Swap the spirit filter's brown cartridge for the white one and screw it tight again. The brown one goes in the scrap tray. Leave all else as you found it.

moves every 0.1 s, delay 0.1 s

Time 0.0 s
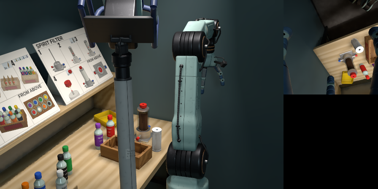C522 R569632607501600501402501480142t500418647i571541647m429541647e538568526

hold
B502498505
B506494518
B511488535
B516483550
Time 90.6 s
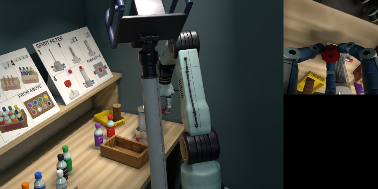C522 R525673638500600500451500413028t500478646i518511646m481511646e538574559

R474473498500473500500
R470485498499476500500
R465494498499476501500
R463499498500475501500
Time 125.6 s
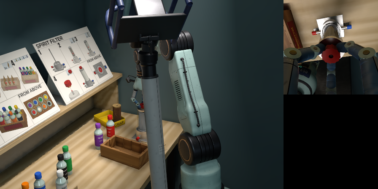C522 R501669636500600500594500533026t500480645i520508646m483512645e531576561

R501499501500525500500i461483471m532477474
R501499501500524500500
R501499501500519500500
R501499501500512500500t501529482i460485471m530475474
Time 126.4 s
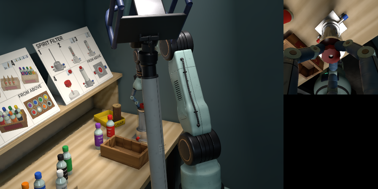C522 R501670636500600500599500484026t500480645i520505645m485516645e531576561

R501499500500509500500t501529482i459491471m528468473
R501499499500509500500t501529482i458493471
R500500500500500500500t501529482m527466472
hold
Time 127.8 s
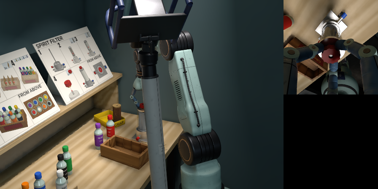C522 R501670636500600500597500476035t500475646i524507646m480518646e531576561

R500496500t500492501i509511501m492500501
R500489500t500497501i506510501m496499501
R500480500500499500500i500504501m498498501
R501472500i498500500
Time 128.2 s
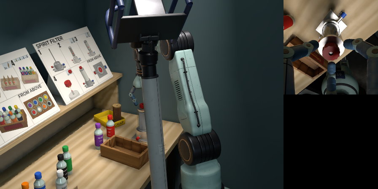C522 R501665636500600500597500477053t500467647i532519647m472518647e532575559

R502464500i497498500m500499500
R504458499i498498500
R508458496
R513459493
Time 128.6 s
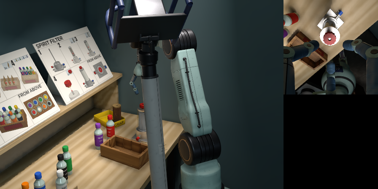C522 R503647635500600500597500477050t500467647i529517647m471517647e534573555

R519468491
R524477489
R522486489
R517494492
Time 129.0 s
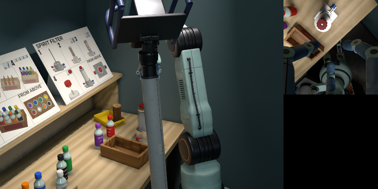C522 R512636630500600500597501477050t500467647i529517647m471517647e538570548

R510499496
R504500498
hold
hold
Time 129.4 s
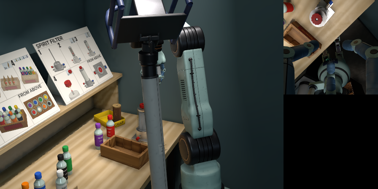C522 R515636629500600500597500477050t500467647i529517647m471517647e539569546

hold
hold
hold
hold
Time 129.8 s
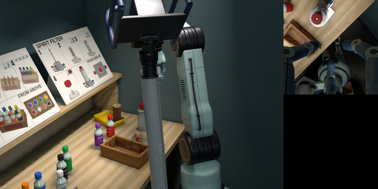C522 R515636629500600500597500477050t500467647i529517647m471517647e539569546

hold
hold
hold
hold
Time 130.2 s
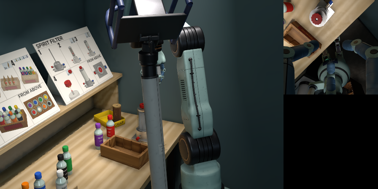C522 R515636629500600500597500477050t500467647i529517647m471517647e539569546

done
